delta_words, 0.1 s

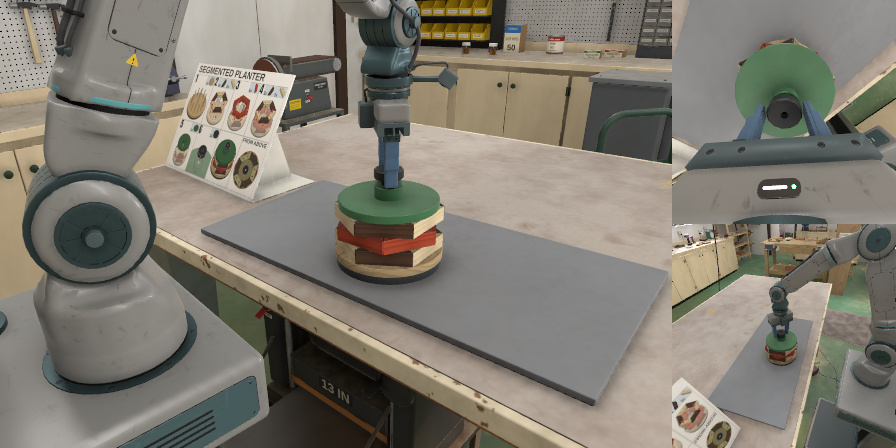R 73 262 773, 0 100 0, 5 0 -100, 54. Base. Camera 426, -1 41 91, 100 4 0

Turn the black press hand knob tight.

R up 1 near 1 ccw 6 close 17
